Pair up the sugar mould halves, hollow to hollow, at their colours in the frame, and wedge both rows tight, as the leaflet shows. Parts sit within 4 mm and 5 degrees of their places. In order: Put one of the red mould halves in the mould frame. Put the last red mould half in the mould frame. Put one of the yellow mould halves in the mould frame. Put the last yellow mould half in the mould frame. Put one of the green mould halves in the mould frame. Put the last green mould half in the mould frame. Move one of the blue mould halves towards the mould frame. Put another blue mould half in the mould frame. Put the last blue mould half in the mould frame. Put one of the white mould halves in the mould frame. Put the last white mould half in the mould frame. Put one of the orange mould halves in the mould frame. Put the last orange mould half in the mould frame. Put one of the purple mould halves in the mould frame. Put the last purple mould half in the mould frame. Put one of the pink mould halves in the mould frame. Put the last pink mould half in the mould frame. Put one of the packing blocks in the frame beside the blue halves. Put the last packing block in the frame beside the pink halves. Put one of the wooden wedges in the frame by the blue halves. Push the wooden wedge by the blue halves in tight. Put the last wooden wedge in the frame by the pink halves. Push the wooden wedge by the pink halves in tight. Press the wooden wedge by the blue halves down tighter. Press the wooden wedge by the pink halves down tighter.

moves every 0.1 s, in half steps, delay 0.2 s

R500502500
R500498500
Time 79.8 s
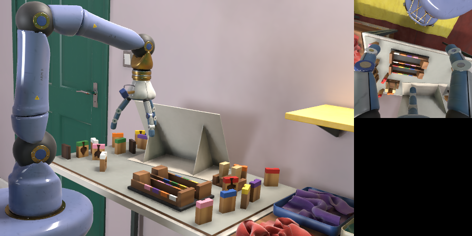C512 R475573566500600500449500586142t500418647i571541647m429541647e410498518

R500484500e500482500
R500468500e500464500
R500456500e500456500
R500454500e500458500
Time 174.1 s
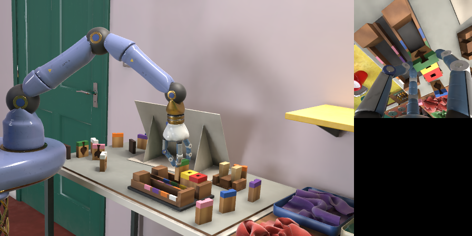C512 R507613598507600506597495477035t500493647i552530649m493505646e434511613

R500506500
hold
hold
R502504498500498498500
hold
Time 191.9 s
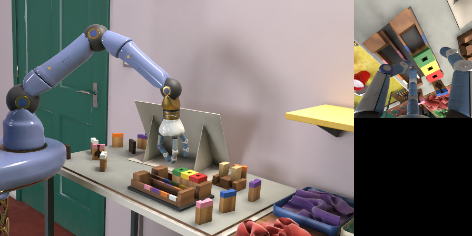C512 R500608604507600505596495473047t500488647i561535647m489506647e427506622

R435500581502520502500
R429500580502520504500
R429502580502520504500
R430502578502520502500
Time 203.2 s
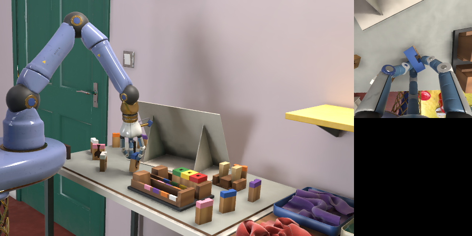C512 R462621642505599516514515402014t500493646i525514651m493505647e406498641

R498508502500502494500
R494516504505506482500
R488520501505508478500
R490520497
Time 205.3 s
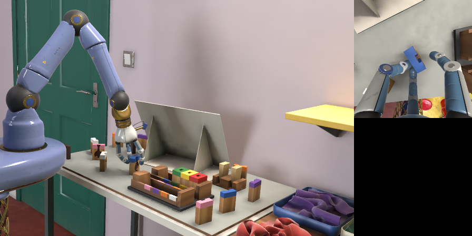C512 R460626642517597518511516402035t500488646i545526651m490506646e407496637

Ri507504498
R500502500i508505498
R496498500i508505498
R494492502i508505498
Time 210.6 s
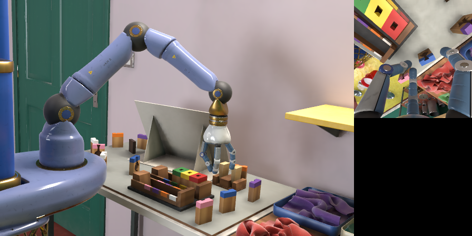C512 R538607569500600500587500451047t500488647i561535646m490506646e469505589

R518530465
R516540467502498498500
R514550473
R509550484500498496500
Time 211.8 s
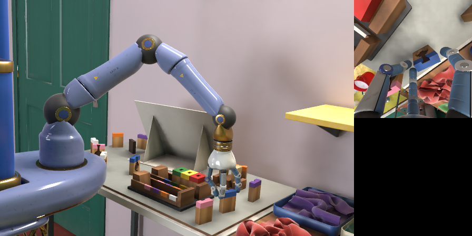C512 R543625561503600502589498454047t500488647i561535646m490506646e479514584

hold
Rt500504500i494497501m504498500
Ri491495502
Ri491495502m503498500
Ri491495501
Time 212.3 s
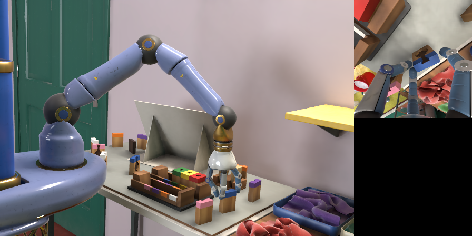C512 R543625561504600502589498454040t500491647i557533647m492505647e479514584

Ri491495501
Ri491495501
Ri491495500m502500499
Rt500502499m503500499
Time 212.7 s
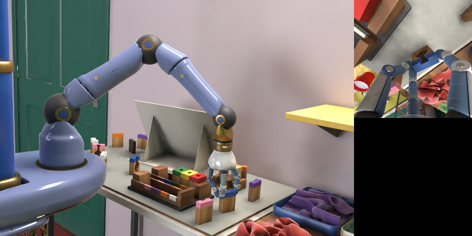C512 R543625561504600502589498454036t500491647i552530648m492504647e479514584

Rm504500499
Rt500504498m505501499
Rm506501499
hold
R500502500
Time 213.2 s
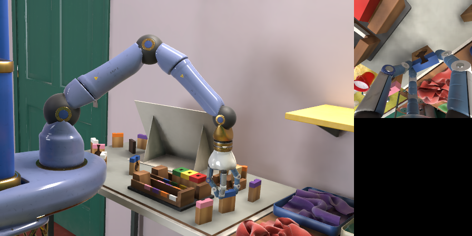C512 R543625561504600502589498454035t500492647i552530648m493504647e479514584

R500492500
R500478500
R498464500
R498454498
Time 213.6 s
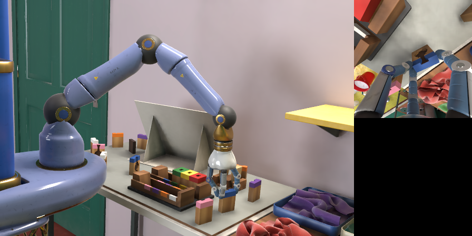C512 R543623561504600502589498454035t500492647i552530648m493504648e478513584

R498438498
R498424504
R481422519500496502500
R464432540500494502500
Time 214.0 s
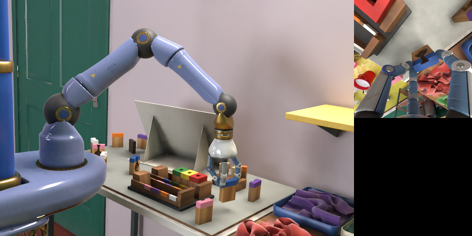C512 R543611561504600502589497454035t500492647i552530648m493504648e473507584

R447460557500490502500
R434486568500488502500
R428502572500488502500
R426506574500486502500
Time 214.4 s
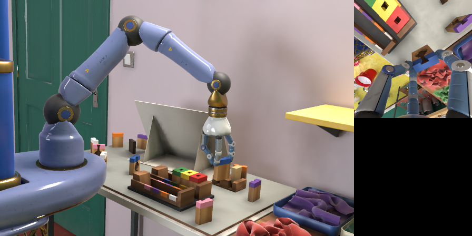C512 R534598571503600502591498459035t500492647i552530648m493504648e460497587

R426504574500486502500e439472517
R424502576500486502500
R426502576500488502500
R430504572500488502500
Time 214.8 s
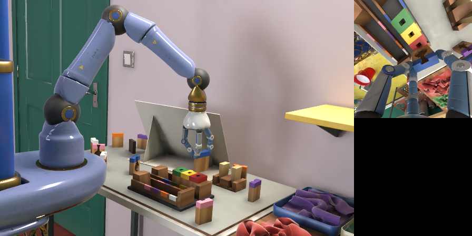C512 R516598588503600502595498469035t500492647i552530648m493504648e446490589

R432516568500488502500
R436528565500488502500
R455542546502492502500
R477552525502496502500
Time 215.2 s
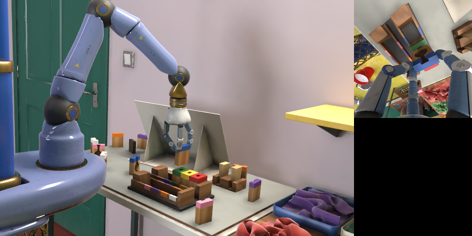C512 R501601603503600501597498478035t500492646i552530648m493504648e437487590

R492550508
R498538502
R500522500
hold
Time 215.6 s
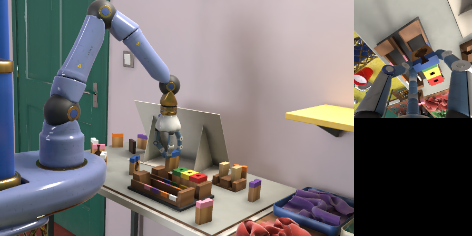C512 R498610607502600502598499480035t500492646i552530648m493504648e440490594

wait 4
R500502498
hold
hold
R500504500
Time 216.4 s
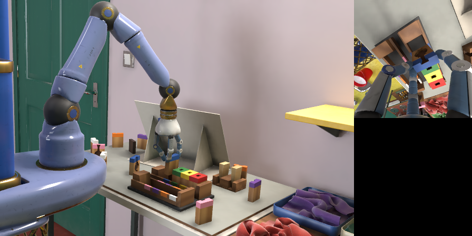C512 R498611606502600502598499480035t500492646i552530648m493504648e441490594

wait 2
R504508496498500498500
R508514494496500496500
R510516493496500496500
R509512490496500496500
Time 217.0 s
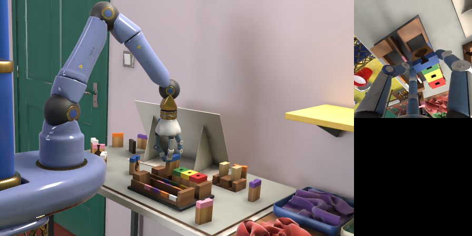C512 R499612606503600500598497480035t500492646i552530648m493504648e441491595

R504512492
R502514498
hold
R500506500
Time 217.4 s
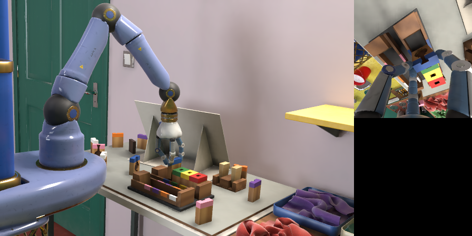C512 R500614604505600499598495480035t500492646i552530648m493504648e443492597

hold
hold
R500502500500502498500
R498504500
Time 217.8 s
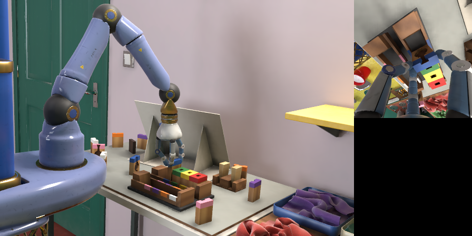C512 R500614604505600499598495480035t500492646i552530648m493504648e443492597

R498508500
R500514502
R500518500
R500520498
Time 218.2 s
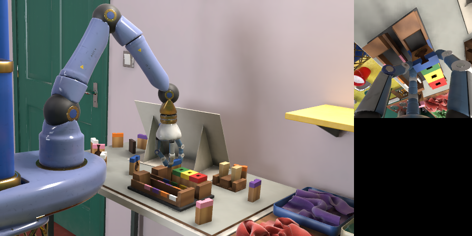C512 R500616605506600499598494479035t500492646i552530648m493504648e443492597

R500520498
R502520500
R502516498
R502512496
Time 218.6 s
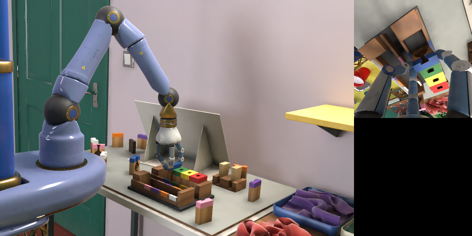C512 R500619604505600499598494479035t500492646i552530648m493504648e445494599

R502510496
R502510496
R502508498
R502508500
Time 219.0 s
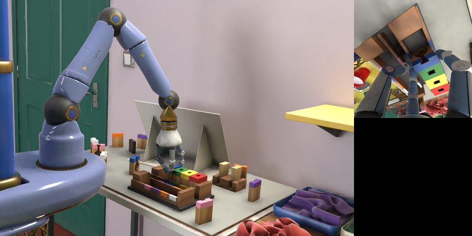C512 R501621604506600499598494479035t500492646i552530648m493504648e447494599

hold
hold
hold
Rt500495500i505503500m498501500
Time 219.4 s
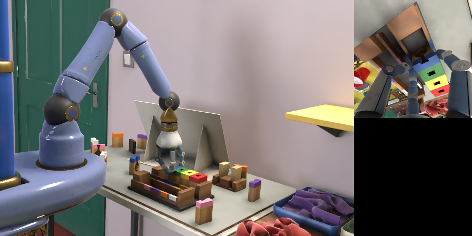C512 R501621604506600499598494479035t500492646i552530648m493504648e447495599

Rt500495499i507504499m496502500
Rt500495499i508505499
R500504500t500498500
Rt500500501i504502500m500501500
Rt500501501i502501500
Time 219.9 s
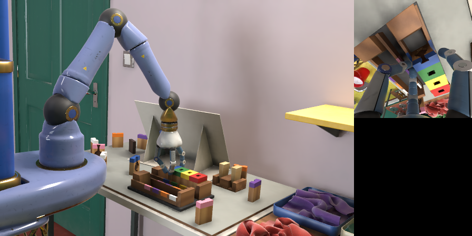C512 R501621604506600499598494479048t500487646i561535647m490506648e447495599

Rm500500499
Rt500501500
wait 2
R498496498
R496488498
R496482498
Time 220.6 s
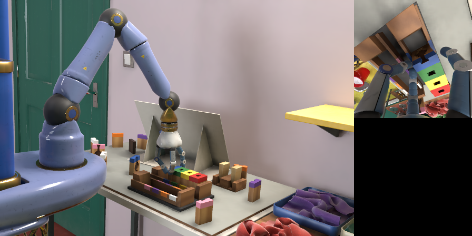C512 R501620603506600499598494479048t500488646i562536647m490506647e447495599

R500476500
R498466502
R491460510
R470468526500494502500
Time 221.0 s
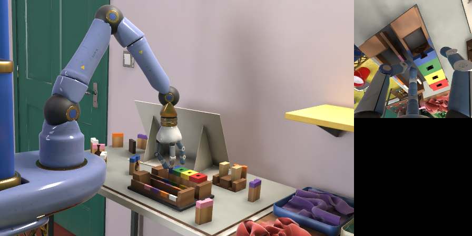C512 R500613604506600499598494479048t500488646i562536647m490506647e443492596

R449484547500488502500
R432498562502484502500
R424504568502482504500
R420502568502482504500
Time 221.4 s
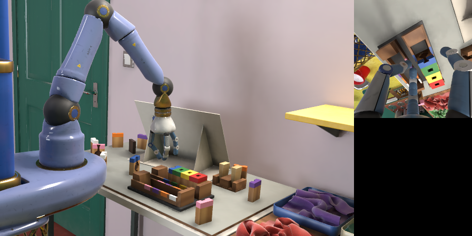C512 R488610614505600501599495488048t500488646i562536647m490506647e434488594

R420502570502482504500
R422504566502482502500
R428510562504484502500
R445520551504484502500
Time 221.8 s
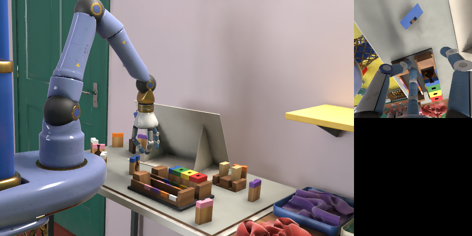C512 R473610627503600501600497500048t500488646i562535647m490506647e427487595

R462530540502486502500
R474532529500488502500
R483530519502490502500
R492520508502494500500
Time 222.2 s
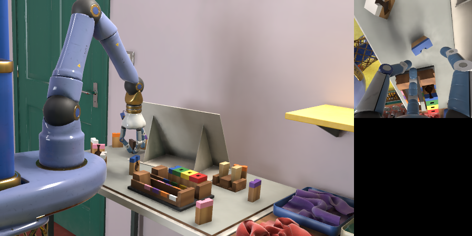C512 R463615637502600502599498511048t500488646i562535647m490506647e425488600

R498508502
hold
hold
R500518500500498502500
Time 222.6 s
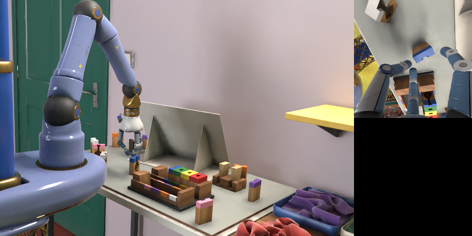C512 R463616638502600503599498513048t500488646i562536647m490506647e426489601

R498532502
R500536504
R500532502500498500500e507514524
R500526502
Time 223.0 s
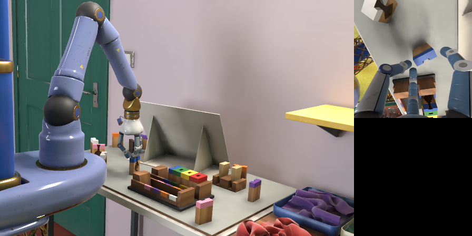C512 R462621638501600503599498514048t500488646i562535647m490506647e428491605

R500520502
R500512502
R500506500
hold
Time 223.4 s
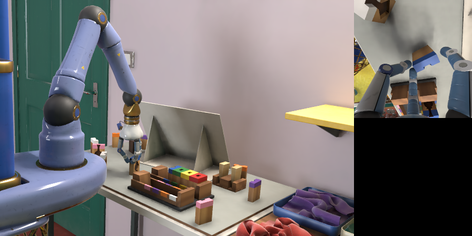C512 R462625638501600503599499515048t500488646i562535647m490506647e429493608

hold
Rt500504500i491495502m503498500
hold
Ri491495502m503498500
Ri491495501
Ri491495501
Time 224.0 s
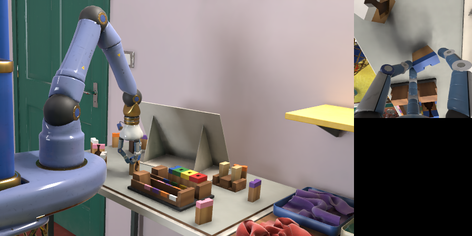C512 R462625638501600503599499515038t500492647i554531649m492505647e429493608

Rt500501500i490495501
Rt500502500i490495501m503499499
Rt500503499m504500499
Rt500504498m505500498
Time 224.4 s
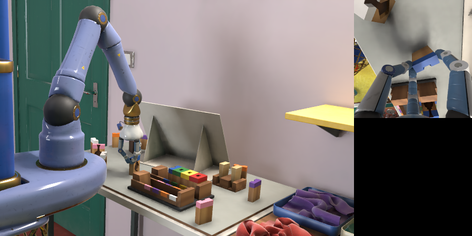C512 R462625638501600503599498515036t500491647i551530649m492504647e429493608

Rt500504497m506500497
hold
hold
R500492498
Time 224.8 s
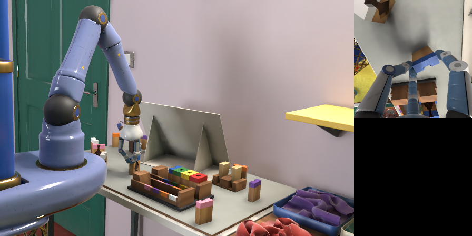C512 R462625638501600503599498515035t500492646i551531650m493504647e429493608

R500476498
R498464498
R500454500
R508444492500504500500
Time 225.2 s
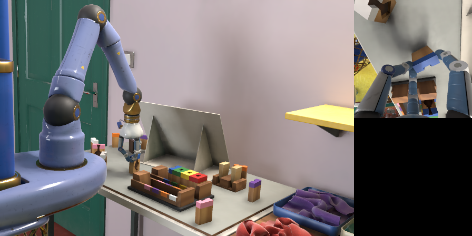C512 R462621638501600503599498515035t500492646i551531650m493504646e427491604

R519436481500508500500
R542450460500514500500
R565470444498520500500
R578486432498522500500
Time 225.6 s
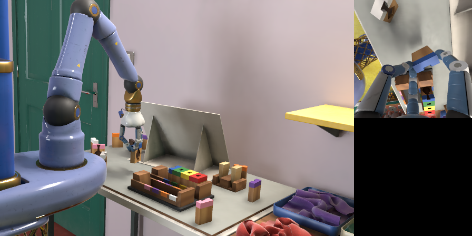C512 R465608635501600504599498511035t500492646i552531650m493504646e424486594

R578494426498524500500
R574498426500524500500
R570502432500522498500
R559514445498518498500
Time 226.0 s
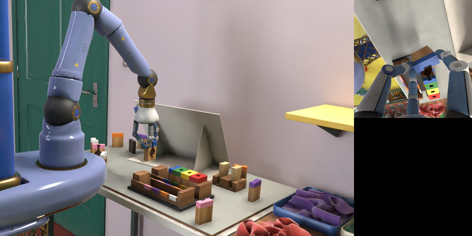C512 R483604619501600503600499492035t500492646i552531650m493504646e430486590

R544526462498514498500
R527534479498508498500
R513536491500504500500
R504526496500502500500
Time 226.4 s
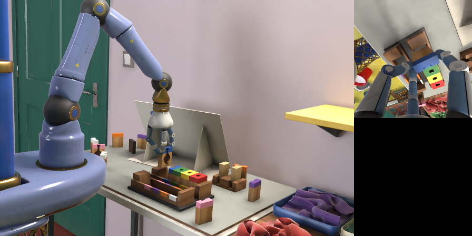C512 R493607610502600503598498481035t500492646i552531650m493504646e436488593

hold
hold
hold
R504508498500500498500
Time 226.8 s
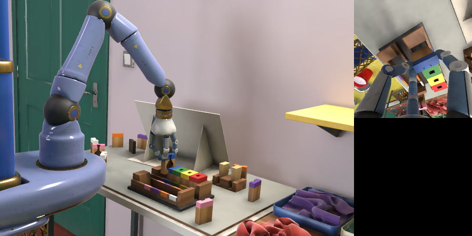C512 R494611609502600502598498480035t500492646i552531650m493504646e438489595

R508512496
R508512494500498496500
R508512494
R506514496
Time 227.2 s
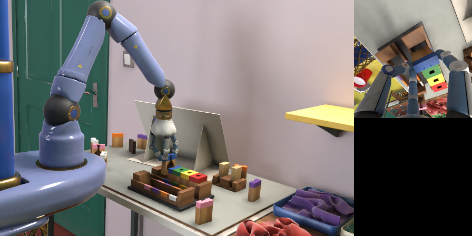C512 R495612609503600502598497480035t500492646i552531650m493504646e439490595

R504514500
R502510500
hold
hold
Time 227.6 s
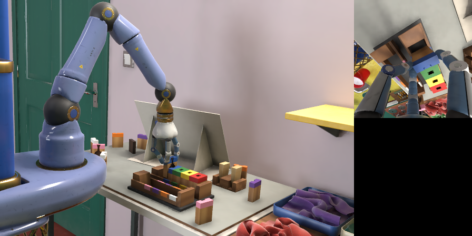C512 R496614608504600502598496481035t500492646i552531650m493504646e441491596

hold
R498504500502502500500
R498508498
R500510498
R502514500
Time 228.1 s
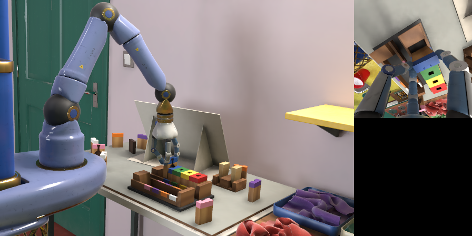C512 R496615608504600503598496480035t500492646i552531650m493504646e441491596

R502518502
R500520500
R498520500
R498520500
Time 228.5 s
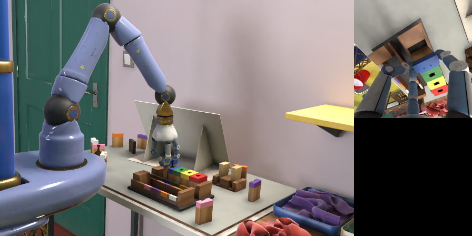C512 R496617608504600503598496480035t500492646i551531650m493504646e443492597

R502518498
R504514496
R504510496
R504508498
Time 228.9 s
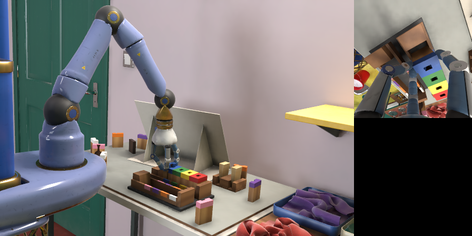C512 R497621608504600503598496480035t500492646i551531650m493504646e445493598

R504508498
hold
R500506500
hold
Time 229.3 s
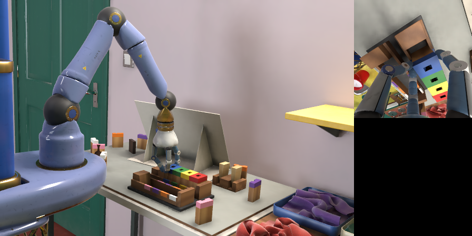C512 R497622607504600503598496480035t500492646i552530650m493504646e446494598

hold
hold
Rt500493501i506503499m496502500
Ri507504499
Rt500494500i509505498
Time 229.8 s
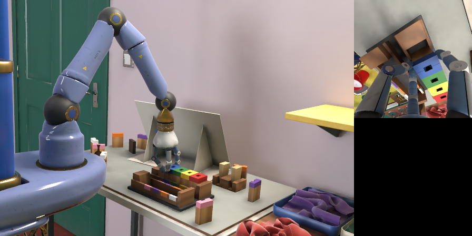C512 R497622607504600503598496480035t500492646i552530650m493504646e446494598

Rt500498500i505503499m497502500
Rt500502500i503502500m499501500
Ri501501499m501500500
Ri501500499
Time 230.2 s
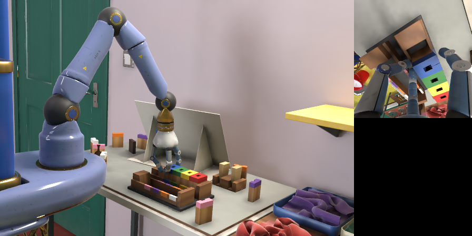C512 R497622607504600503598496480049t500485646i560535648m489506646e446494598

Rt500501500
Ri501500499
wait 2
R498498498
R496490496
R498480498
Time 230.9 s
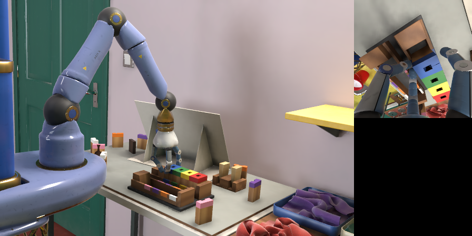C512 R497622607504600503598496480047t500488647i561536647m490506646e446494598

R500472500
R500464500
R496458504
R481462523500508502500
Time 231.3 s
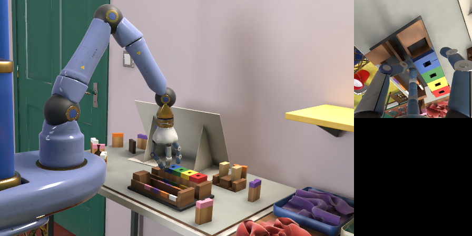C512 R497615607505600503598496480047t500488647i561536647m490506646e441491595

R461472548500514502500
R442486567500518502500
R434496576500522502500e455496520
R429504580502522504500
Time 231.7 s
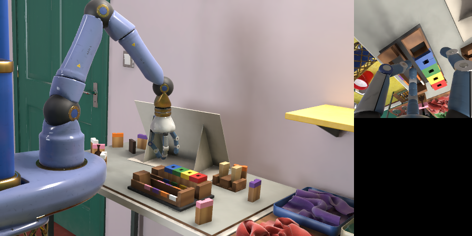C512 R491608614504600503596497474047t500488647i561536647m490506646e433488594

R429508580502522504500
R430506576502522502500
R430502576502522502500
R430504578502522504500
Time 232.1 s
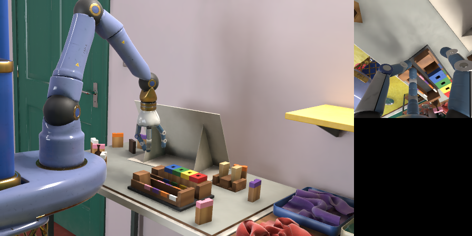C512 R476608631503600503591499458047t500488647i561536647m490506646e424488599

R431506582502522504500
R429504580500522504500
R425502580500522502500
R427502580502522502500
